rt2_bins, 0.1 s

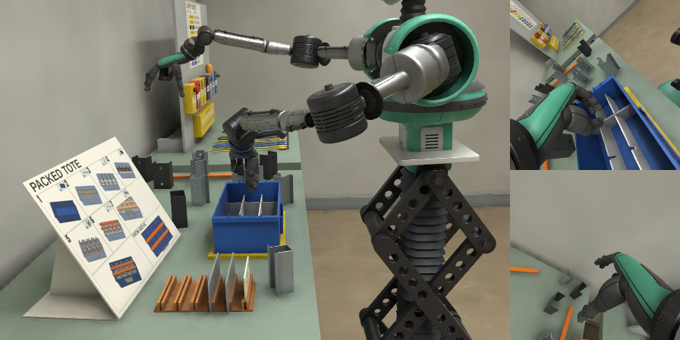R 726 -349 331, 20 -2 -98, 97 -9 21, 96, tips 15 -12 123, 23 106 124, 6 106 125, -10 40 66, -21 39 59. L 428 36 109, 2 -6 -100, 1 100 -6, 12, tips 15 -33 125, 24 -60 126, 6 -61 126, -10 -41 64, -22 -40 59. Base. Camera 329 1396 507, 6 -97 -25, -100 -5 -4

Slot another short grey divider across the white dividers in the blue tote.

0 128 128 128 128 128 128 0 128 128 128 128 128 128 128 128 128 128 128 128 128 128 128 128 128 128 128 128 128 224 128 128 128 128 128 128 128 128 128 128 128 128 128 128 128 128 128 128
